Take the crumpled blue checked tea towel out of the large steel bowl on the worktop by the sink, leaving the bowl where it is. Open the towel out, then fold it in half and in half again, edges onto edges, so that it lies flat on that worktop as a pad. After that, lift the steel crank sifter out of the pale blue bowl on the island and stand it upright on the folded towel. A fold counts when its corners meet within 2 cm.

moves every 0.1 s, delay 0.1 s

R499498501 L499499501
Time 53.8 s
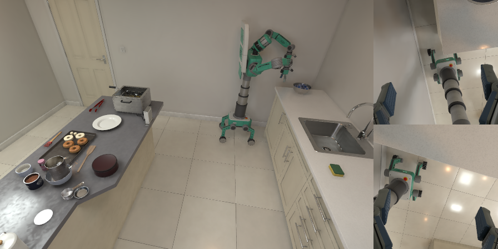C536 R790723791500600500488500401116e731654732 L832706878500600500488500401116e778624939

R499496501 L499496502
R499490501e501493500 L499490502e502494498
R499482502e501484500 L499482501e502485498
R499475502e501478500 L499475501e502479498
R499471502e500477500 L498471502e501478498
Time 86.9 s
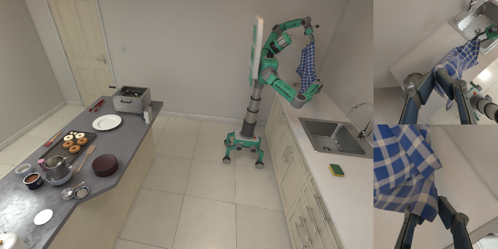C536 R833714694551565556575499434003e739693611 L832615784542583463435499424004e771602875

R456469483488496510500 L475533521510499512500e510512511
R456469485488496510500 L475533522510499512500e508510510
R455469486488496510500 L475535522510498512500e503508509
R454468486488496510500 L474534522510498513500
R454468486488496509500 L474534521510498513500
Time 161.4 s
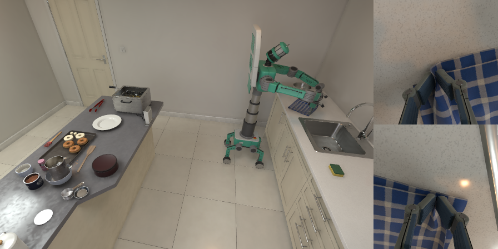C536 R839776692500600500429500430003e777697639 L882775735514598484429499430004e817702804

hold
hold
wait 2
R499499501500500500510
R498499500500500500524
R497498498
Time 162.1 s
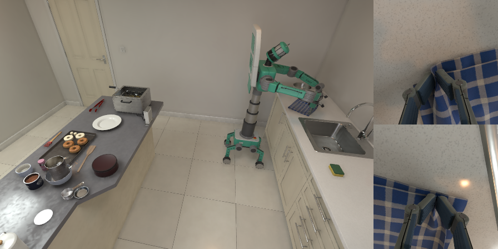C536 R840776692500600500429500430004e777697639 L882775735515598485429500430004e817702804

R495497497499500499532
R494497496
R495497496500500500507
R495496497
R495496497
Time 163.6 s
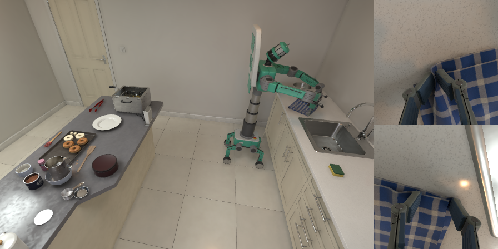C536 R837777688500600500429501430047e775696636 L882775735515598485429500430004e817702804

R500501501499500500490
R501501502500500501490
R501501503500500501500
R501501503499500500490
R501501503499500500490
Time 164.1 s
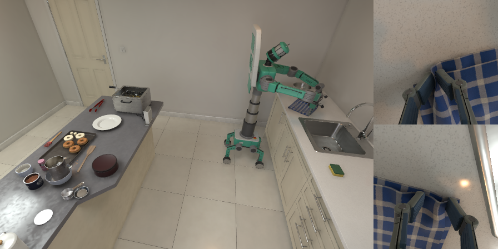C536 R837777689500600500429500430037e775696637 L882775735515598485429500430004e817702804

R501501504499500500490
R502501504500500500490
R502501503500500500490e505507506
R501502503500500501490e503507505
R501502504499500501490e504506506 Le498508495
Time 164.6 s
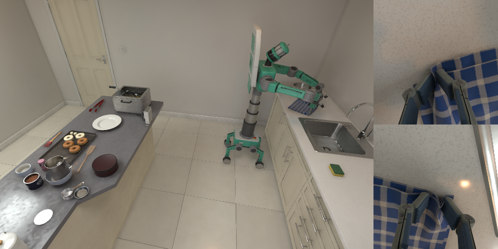C536 R839777691500600501429500430018e776697638 L882775735515598485429500430004e817702804

R501502503499500500490
R500502503499500500492
R500502502500500500494
R499503501
hold
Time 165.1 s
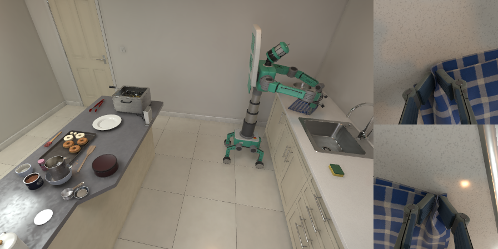C536 R840776691500600500429501430006e777698639 L882775735515598485429500430004e817703805

hold
hold
R496498503 L497494504
R494492507 L495488507
R491482512499500500500 L492480512
R488473516 L488474516
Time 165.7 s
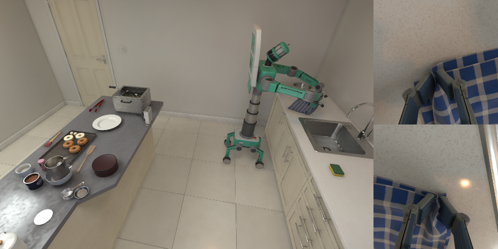C536 R838775693500600500429500430006e777695639 L881772736515598485429500430004e819699810

R484469519 L485469520
R483470521e501488502 L483469522
R482471522e501492502 L482471523
R481472523 L481472523
R481472523 L481472523e500482528
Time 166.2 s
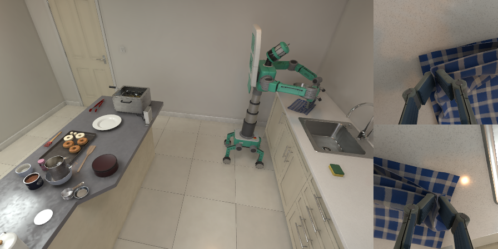C536 R830760703501600500429500430006e777688639 L873758746515598484429500430004e822685828

R481473523 L480472523e499485527
R480474523 L480473523e498486526
R479474524 L480473524
R479474524 L479474525
R479475524 L479475525
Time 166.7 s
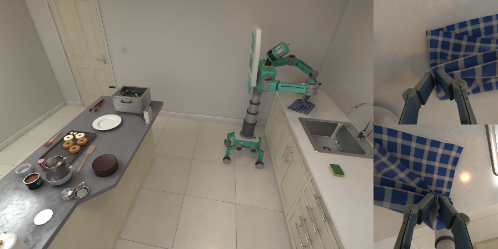C536 R820747715501600500429500430006e778680643 L863744758515598484429500430004e820675845

R479477523e505490511 L479476523
R481478521 L481478521
R485484516 L485483516e495495516
R490488511 L490489511
R495494505 L495494505
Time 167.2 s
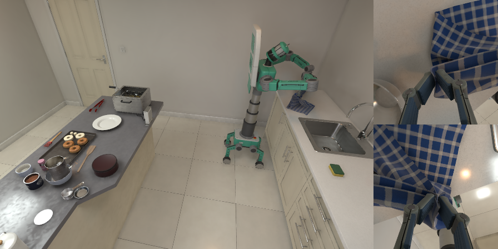C536 R811737725501600499429500430006e780674647 L854734768515598484429500430004e816669856

hold
hold
hold
hold
R498499499
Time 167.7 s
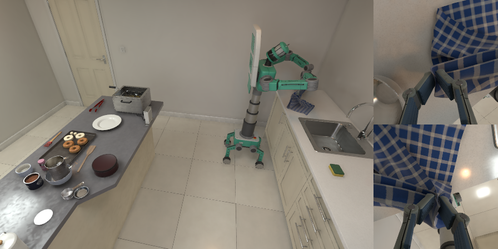C536 R811736726500600500429500430006e780674647 L853734769515598485429500430004e816669856

R499499498 L499499498
hold
hold
hold
hold
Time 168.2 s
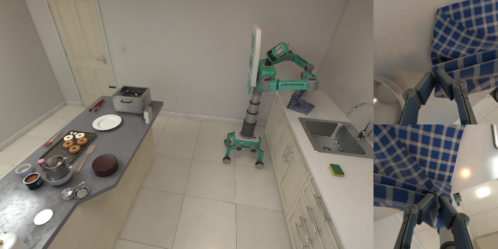C536 R811736725500600500429500430006e780674647 L853734768515598485429500430004e816669856

hold
R501493498499499499500 L500493499500499500500
R506487495498498498500 L502487498499497499500
R512477492497496496500 L505478497498495498500
R516470490496494494500e497487501 L508472496498494497500e498492496
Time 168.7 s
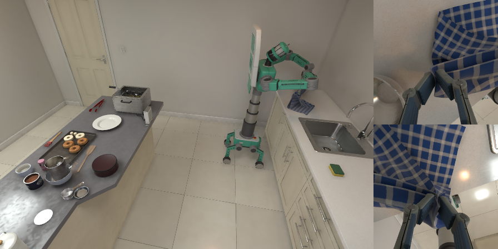C536 R814731723503600497431500428006e779670647 L855729768516597484432499427004e815667855

R519465488495493493500e496486502 L510466495498494496500e498490495
R521463486494493493500e496484503 L510466495498493496500e497488494
R522462486494493493500e495483504 L510464495497493496500e497487494
R521462487494493493500e496484504 L510464496497493496500e497488494
R521463487494493493500e495485504 L510465496497493495500e497488492
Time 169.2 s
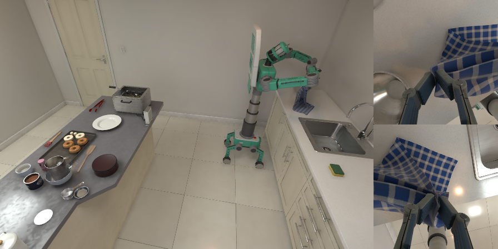C536 R825713717516598489441501419006e776662648 L861712765525595482441500419004e813660853

R522463487495493493500e495485504 L511465495497492495500e496488491
R524464487495493493500e497488505 L511466495498492496500
R526465488495493493500e499490506 L513466496498492496500
R528468490496492493500e500492508 L515468497498492496500
R530469490497492494500e501494509 L516470498498492496500
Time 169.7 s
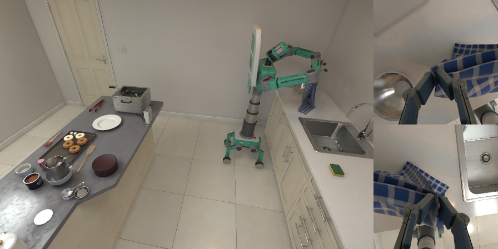C536 R839695711530594484452500412006e774655651 L868695763534592482453500412004e811653849

R532470490497492494500e503495510 L516470498499492496500
R532470491498492494500e504495511 L516469498499492496500
R531470491498492494500e504495512 L516470498499492497500
R531470491498492494500e505496514 L516471498498492497500
R531470492498492494500e507497517 L517471498498492496500
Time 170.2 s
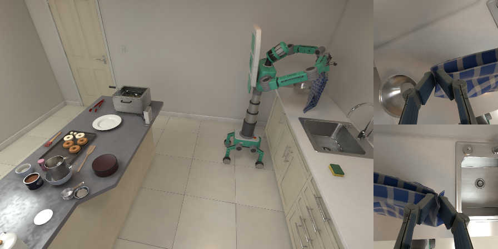C536 R857680706540590486466500406006e775651656 L877680762541590485466500406004e809648840

R531472492498493495500e508498520 L518472498499493496500
R531474493498493496500e510499524 L518474497500494497500
R531475494499494496500 L519475496500494497500
R530477494499495497500 L519476497500494497500
R527478495499495497500 L517478497500495498500
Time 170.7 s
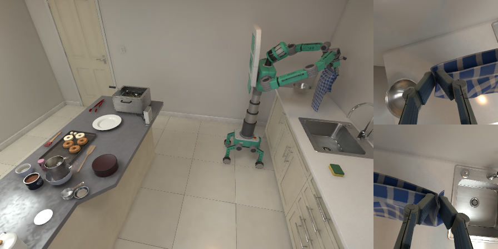C536 R874667702547588489477500403006e779650669 L888667760547588489477500403004e807645826

R520483496500496498500 L512483498499496498500
R512488498500498498500 L507489499500497498500
R505494500
R500497501 L499497501
hold
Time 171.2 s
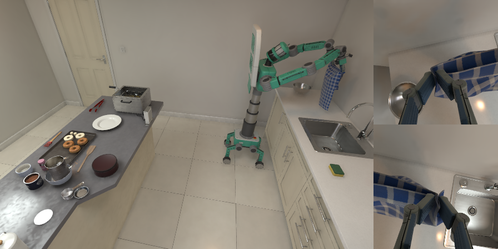C536 R881662701549587490480500402006e781649678 L893662760549587491481501402004e806646818

hold
hold
hold
L496499501
R496498501 L496500502
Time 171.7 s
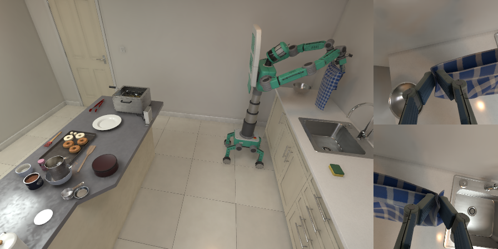C536 R881662701549587490480500402006e781649678 L893662760549587491481501402004e806646818

hold
R497499500500499500500
hold
hold
hold
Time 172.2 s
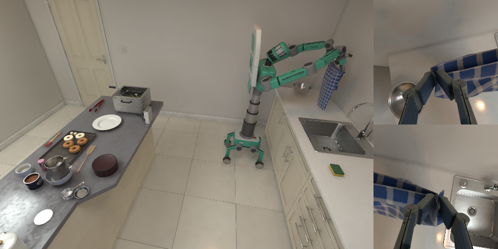C536 R880662701549587491481500402006e781649677 L892662760549587491481501402004e806645819

R497498501
hold
hold
hold
hold
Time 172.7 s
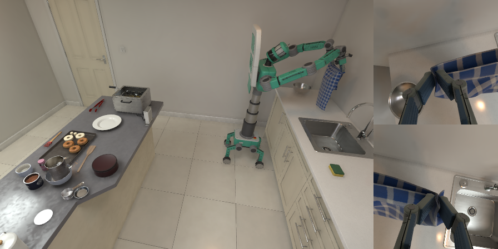C536 R880662701549587491481500402006e781649677 L892662760549587491481501402004e806645819

hold
hold
hold
hold
hold
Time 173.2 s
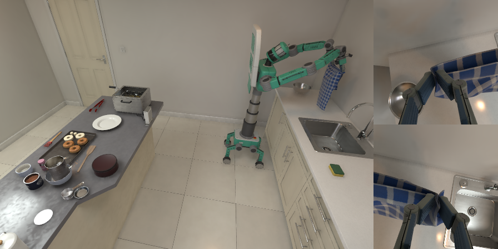C536 R880662701549587491481500402006e781649677 L892662760549587491481501402004e806645819

hold
hold
R490500501 L490499502500500501500
R481501502500500501500 L481500503
R467501503500500502500e493500473 L467501504500500502500
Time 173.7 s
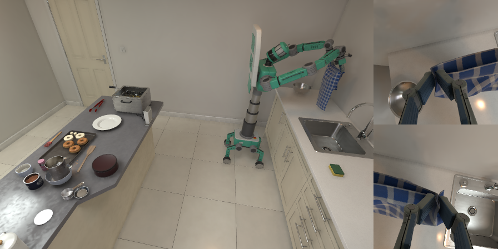C536 R877663701548587491481500402006e779648673 L889663760548587491481501402004e806644823

R456502505501500504500e490500467 L455502505500500504500e499493530
R449504505501500505500e487499466 L449503506500500505500e497493530
R448504505501500505500e485498470 L448504506501500505500e495493526
R447504505501500505500e485499473 L447505506501500506500e494493523
R447504506501500505500e486499476 L447504505501500506500e493493520
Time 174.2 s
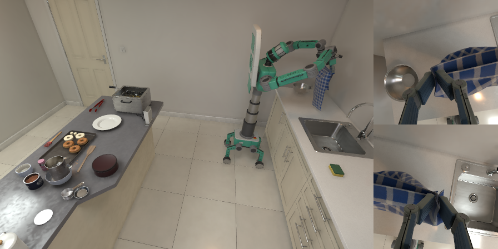C536 R853665703543590491481500402006e771647654 L865665763543590492481500402004e803638840

R447506506501500506500e486499479 L446505505501500506500e493494518
R448508505501500506500e487501481 L447507505501500505500e494496516
R449512505501500507500e489503481 L450512505501500505500e495498515
R451517505502500507500e490505482 L452517505501500506500e497499512
R453522504502500508500e491507483 L453522504501500506500e498501510
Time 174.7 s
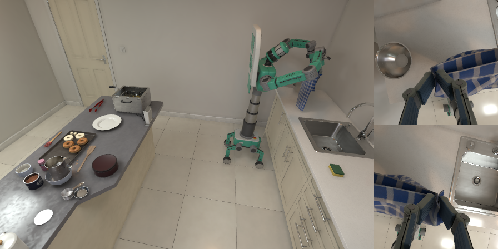C536 R826671706535593493481500402006e763647642 L838671765536593493480500402004e798635850

R454524504501500508500e493509484 L454524503501499506500e499502508
R454525504501500509500e494509485 L454525503501500506500e500502506
R454525504502500509500e494509486 L454525503501500506500e501502505
R458526504502500508500e495510487 L457526503501500506500e502502502
R464527503502500508500e497511489 L464527502501500505500e503504500
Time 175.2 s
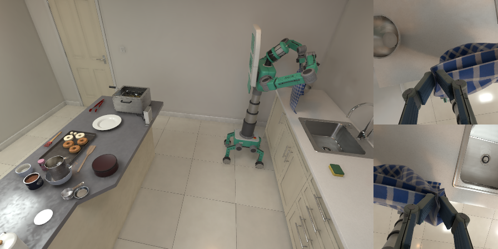C536 R803685707523597495480500402006e758651634 L815685766527596494481500402004e797635854

R480530500501500507500e502515492 L481529500501500504500e508508497
R498533499501500506500e507518495 L498532498501500504500e512513495
R515535497501500505500e511521497 L515535497e516517494
R523537496501500505500e514523499 L523537496500500502500e517520493
R526537496501499504500e514523501 L526537495e518522492
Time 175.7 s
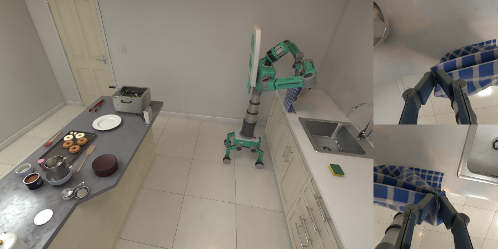C536 R804703706513599497480500402006e762660631 L815703765521598496481500402004e803642852

R526536496501499503500e514522502 L526537495500500501500e517522492
R526534495500500502500e513521503 L527535496e516522491
R527534495500500502500e514521504 L528534496e514522491
R529533495500500502500e514521506 L529533495e514523490
R531532495501500502500e514519508 L531533494
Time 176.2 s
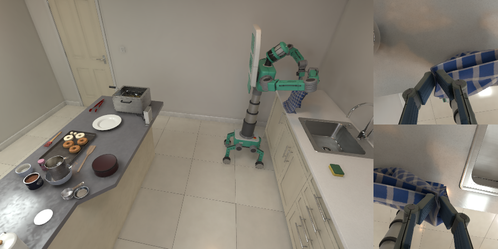C536 R819723703507600498481499402006e768671633 L830722762520598496481500402004e811653847

R531531494501500502500e514519509 L532532494
R531531494500500502500e515520511 L532532494
R531531494500500502500e515521512 L531531494
R531531495e515520514 L531531494
R532531494501500501500e515519516 L532531495
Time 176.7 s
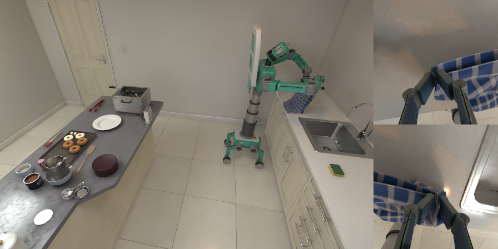C536 R836740699502600499481500402006e776681639 L848740758520598496481500402004e817665841

R531530494501500501500e516520518 L532530495
R530527495500500501500e515520519 L531527495
R529525495 L529525494
R528524495 L528524495
R527522495 L528523495
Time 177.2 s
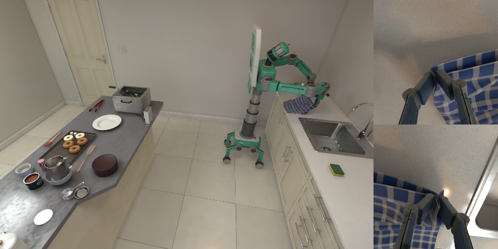C536 R852756696499600500480500402006e783690648 L864756755520598496481500402004e821677832

R527521495 L527522495
R527521496e513521527 L527522495e502528480
R527521496 L526521495e501530479
R525520496 L525519496
R522516497 L520516497
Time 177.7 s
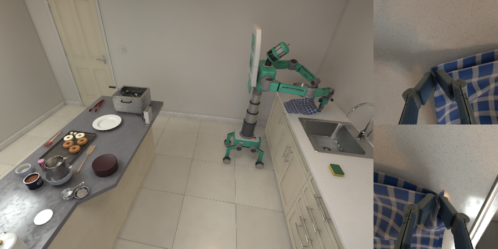C536 R867769693499600500480500402006e789699661 L878768752520598496481500402004e821689822

R517513498 L515512497
R513511498 L511510498
R511510498 L509508499
R508506499 L506505499
R503503500500500499508 L503502500
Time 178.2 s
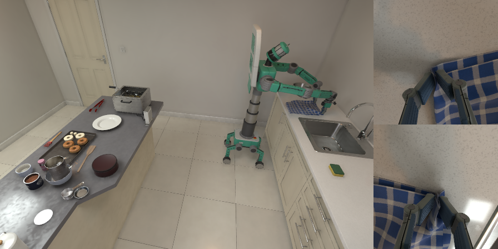C536 R875776692500600500480500402006e792705675 L885775751520598496481500402004e821696816

R499500499
R498498498500500499522
R497496497
R496496496500500500515 L499499501
R495495495
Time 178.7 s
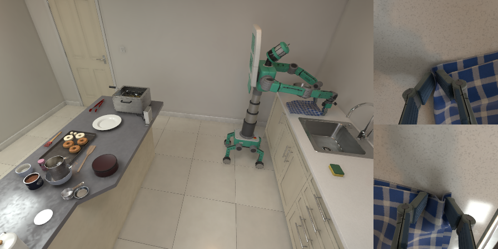C536 R875776690500600500481500402041e792705675 L885775751520598496481500402004e820696815

R495495496500500500510
R496494497
R497494500500500500506
R497492507
R498490514500500500506
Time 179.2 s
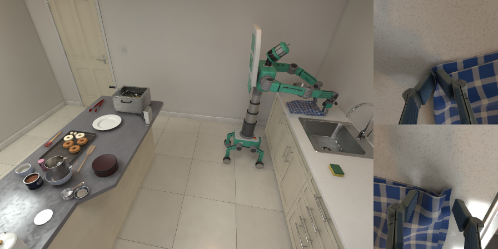C536 R875774690500600500481500402057e792704673 L885775751520598496481500402004e820696815

R499487519
R500486522
R500486523
R499488521
R498490516
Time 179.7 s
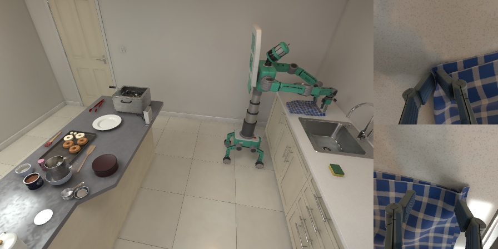C536 R876768700500600500481500402063e793701681 L885775751520598496481500402004e820696815

R498493510500500500503
R497495505
hold
hold
hold
